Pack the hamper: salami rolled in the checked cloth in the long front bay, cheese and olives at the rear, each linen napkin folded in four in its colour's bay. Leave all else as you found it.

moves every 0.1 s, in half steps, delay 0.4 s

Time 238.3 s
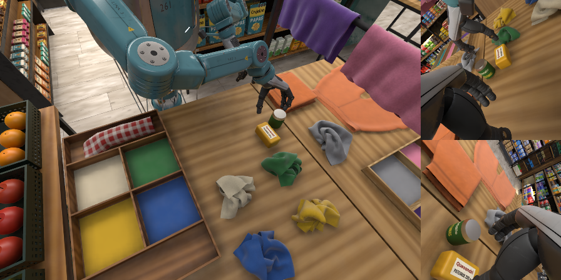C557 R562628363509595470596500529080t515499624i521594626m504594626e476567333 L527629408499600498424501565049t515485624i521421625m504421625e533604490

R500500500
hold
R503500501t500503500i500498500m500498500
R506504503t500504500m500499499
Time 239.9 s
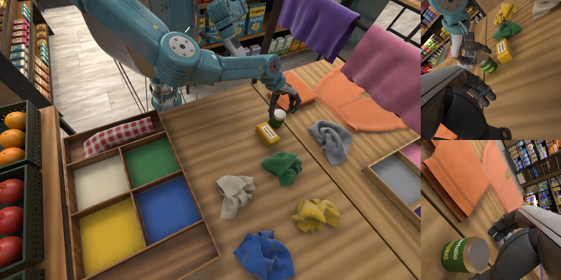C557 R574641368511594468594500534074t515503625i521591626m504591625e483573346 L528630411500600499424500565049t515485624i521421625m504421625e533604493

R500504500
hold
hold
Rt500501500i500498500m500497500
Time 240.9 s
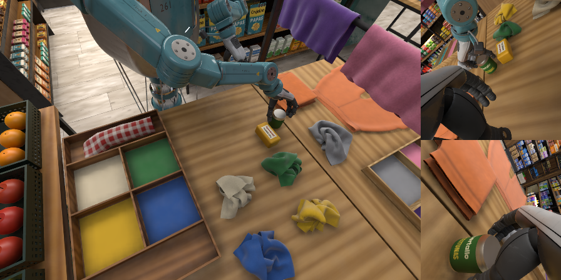C557 R574646368512594468594500534069t515504625i521589626m504588625e483575348 L528630411500600499424500565049t515485624i521421625m504421625e533604493

Rt500504500i500495500m500495500
Ri500495500m500495500
Rt500504500i500495500m500495500
Rt500504500i500495500m500495500
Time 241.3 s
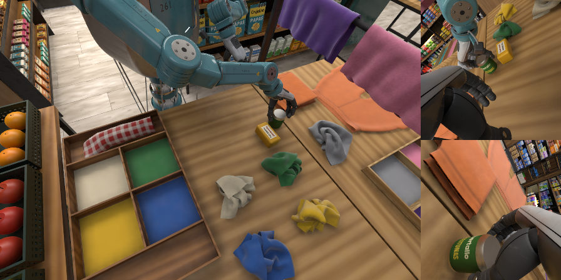C557 R574646368512594468594500534060t515508625i521583626m504582625e483575348 L528630411500600499424500565049t515485624i521421625m504421625e533604493

Rt500499500i500499500m500495500
Rt500500499m500499500
Rt501510499i500493499m500498499
Rt501522497i500487498m500495498
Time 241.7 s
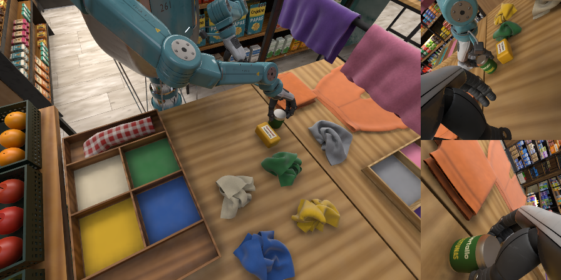C557 R574646368512594468594500534050t515511625i521578626m504576625e483575348 L528630411500600499424500565049t515485624i521421625m504421625e533604493

Rt502528495i499483496m500492497
hold
Rt502528495i499481496m500490498
hold
hold
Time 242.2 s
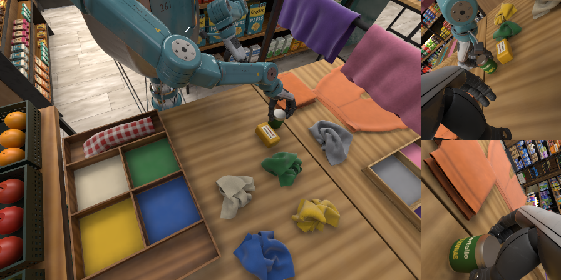C557 R574646368512594468594500534047t515513624i521576625m504573625e483575348 L528630411500600499424500565049t515485624i521421625m504421625e533604493

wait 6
R500486500
R499470498e501480484
R496456497e499472476
R490448494500502500500
R483444489500504500500
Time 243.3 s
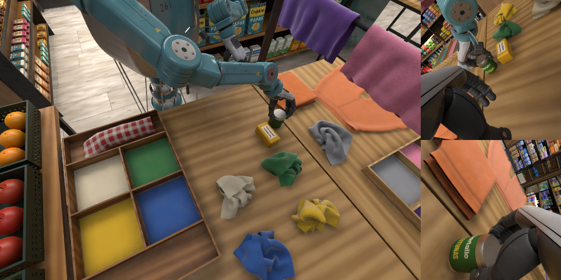C557 R574645368512594468594500534046t515514624i521576625m504573625e483575348 L528630411500600499424500565049t515485624i521421625m504421625e533604493

R476448481500506500500
R468454474
R461458468500504500500
R460466467500506500500 L500500500502500499500
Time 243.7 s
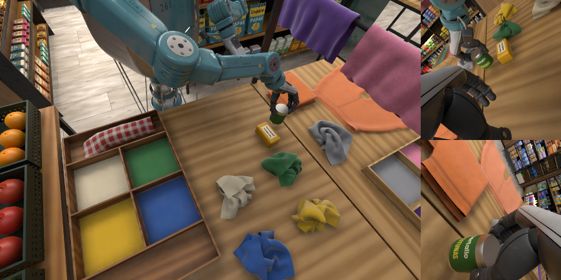C557 R572634367512594468594500533046t515514624i521576625m504573625e482569341 L528630411500600499424500565049t515485624i521421625m504421625e533604493

R460476467501508502500
R464482465501508502500e471484466
R464484462500508500500e470484468
R464488462500508500500
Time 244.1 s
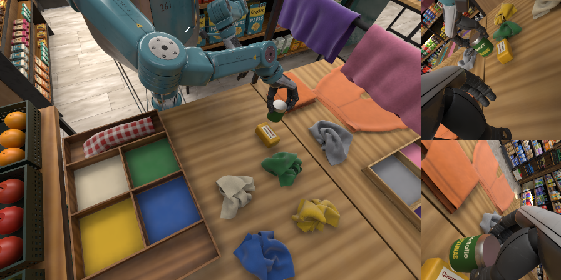C557 R564625360511594467596499529046t515514624i521576625m504573625e475565332 L528630411500600500424500565049t515485624i521421625m504421625e533604493

R464488460500510500500
R462490457499510503500
R463490454501508502500
R463488454500508500500
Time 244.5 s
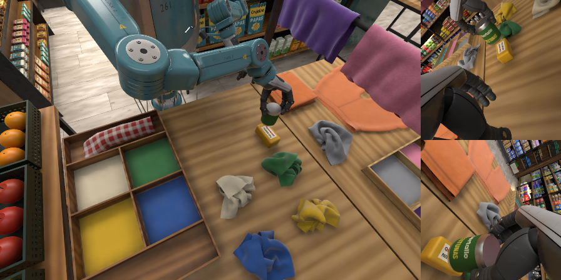C557 R557622354509594467597499525046t515514624i521576625m504573625e470563326 L528630411500600500424500565049t515485624i521421625m504421625e533604492

R462490452500508500500
R463492451500510500500
R463492451500510500500e459484478
R462492450500508500500
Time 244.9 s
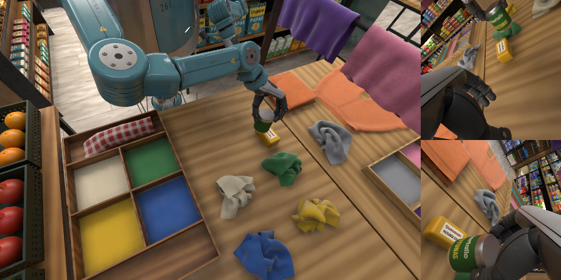C557 R548620343506594467599499517046t515514624i521576625m504573625e459562319 L528630411500600500424500565049t515485624i521421625m504421625e533604493

R462494450501508502500
R461494451501510502500
R462494452498508501500
R462496452498508501500
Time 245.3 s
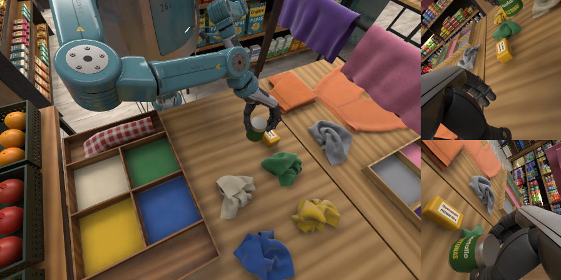C557 R541618334505594466599499511046t515514624i521576625m504573625e452560315 L528630411500600500424500565049t515485624i521421625m504421625e533604493

R462498452500510500500
R460498453500510500500
R460498453500510500500
R461500455500510500500t501527494
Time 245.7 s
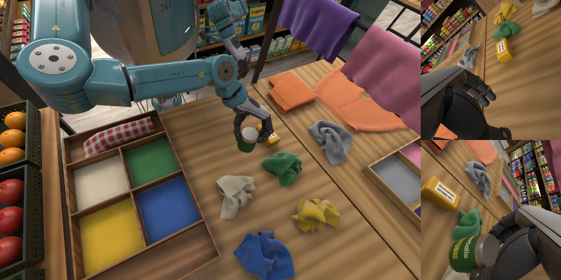C557 R532617323502594466600500505046t515514624i521576625m504573625e442558311 L528630411500600500424500565049t515485624i521421625m504421625e533604493

R462500457500510500500
R459500456500512500500e464486496
R459500456501512502500
R459498456500512500500
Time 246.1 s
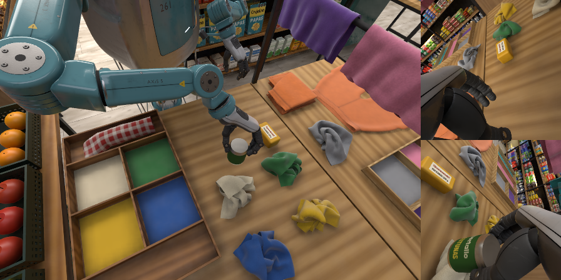C557 R523617311499594466600500497046t515514624i521576625m504572625e430556309 L528630411500600500424500565049t515485624i521421625m504421625e533604493

R459500456500512500500
R457502457500512500500
R457502457500512500500
R457502457500512500500
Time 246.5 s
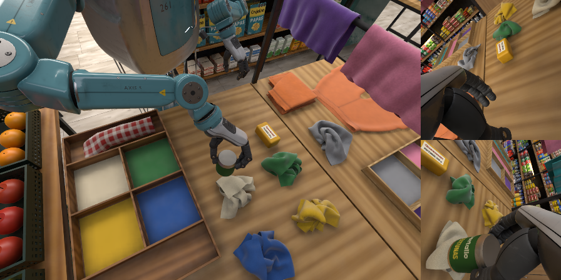C557 R514617302496594466599500488045t515514624i521576625m504573625e422554309 L528630411500600500424500565049t515485624i521421625m504421625e533604492

R457502457500512500500
R457502457500512500500
R457502457498510501500
R456502455498510501500
